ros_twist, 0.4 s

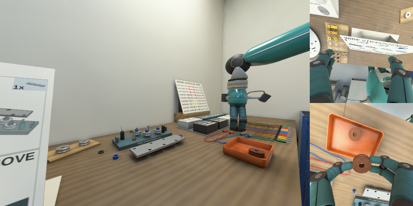R 260 -529 89, 0 0 -100, -27 96 0, 31, tips 0 -26 129, 12 23 131, -12 22 131. L 487 283 377, 0 0 -100, 0 -100 0, 126, tips 0 75 145, 12 -74 147, -12 -74 147. Base. Head -41 2. Camera 175 -60 200, 75 -66 -4, -66 -75 0

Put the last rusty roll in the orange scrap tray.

right_twist: {linear: {x: -0.103, y: -0.076, z: -0.081}, angular: {x: 0.00, y: -0.01, z: -0.36}}
right_gripper: {position: 0.017}
right_thumb: {thumb_x: 0.000, thumb_y: 0.000, thumb_z: 0.000}
right_index: {index_x: 0.000, index_y: 0.000, index_z: 0.000}
right_middle: {middle_x: 0.000, middle_y: 0.000, middle_z: 0.000}
left_twist: {linear: {x: 0.000, y: 0.000, z: 0.000}, angular: {x: 0.00, y: 0.00, z: 0.00}}
left_gripper: {position: 0.126}
left_thumb: {thumb_x: 0.000, thumb_y: 0.000, thumb_z: 0.000}
left_index: {index_x: 0.000, index_y: 0.000, index_z: 0.000}
left_middle: {middle_x: 0.000, middle_y: 0.000, middle_z: 0.000}
cmd_vel: {linear: {x: 0.000, y: 0.000}, angular: {z: 0.000}}
head: {pan: 0.00, tilt: 0.00}
